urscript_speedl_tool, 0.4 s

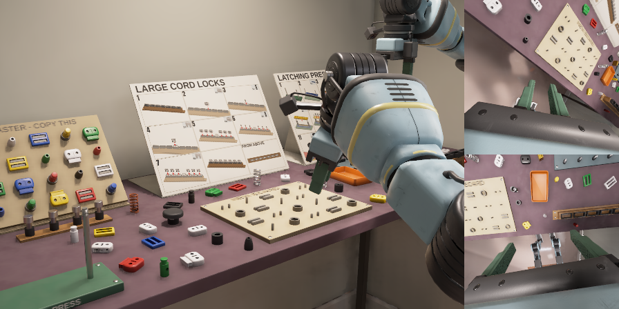R 387 142 1201, 0 100 0, 71 0 70, 110. L 150 249 817, -13 88 46, 48 -35 80, 28. Base. Camera 397, 0 24 97, 100 0 0

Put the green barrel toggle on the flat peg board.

speedl(in_tool([0.000, 0.000, 0.000, 0.00, 0.00, 0.00]), a=5) # right
rq_move(0) # right
speedl(in_tool([0.069, -0.140, 0.090, -0.29, 0.22, -0.38]), a=5) # left
rq_move(190) # left
set_base([0.000, 0.000, 0.000])
